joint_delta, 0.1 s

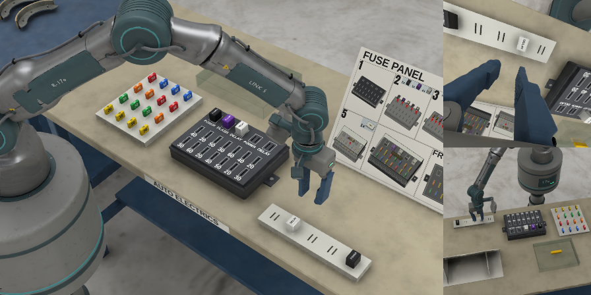R joints 61 55 77 1 49 -52, 349 -579 106, 0 2 -100, 18 98 2, 32. Torso joints 305. Base. Camera -552 -984 1221, 59 41 -70, 50 -86 -8

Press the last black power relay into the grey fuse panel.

R538539415495543466500
